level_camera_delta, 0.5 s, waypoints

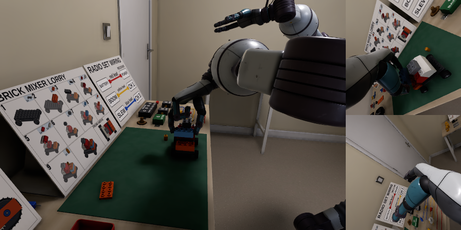R 224 -36 1108, -95 25 -17, -12 22 97, 119, tips 21 -14 152, 30 130 154, 6 130 155. L 53 310 697, -5 88 -46, 99 0 -11, 35, tips 21 -22 153, 21 -99 155, 9 -55 79. Base. Camera 414, 1 35 94, 100 -4 0

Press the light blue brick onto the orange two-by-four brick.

R500500500t500500500i500500500 L504517499499498500485t503468492i505534493m500500500 B500500500
